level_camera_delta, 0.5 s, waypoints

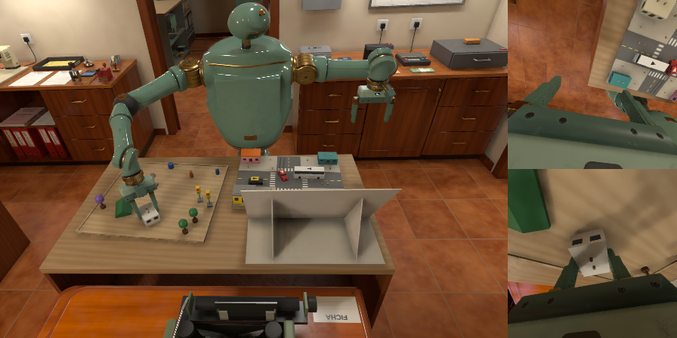R -408 772 784, 19 95 -25, 81 -1 58, 51. L 405 570 1031, 0 100 0, -100 0 2, 110. Base. Camera 812, -3 61 79, 100 4 0

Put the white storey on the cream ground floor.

R500422500500500500490 L500500500 B500500500
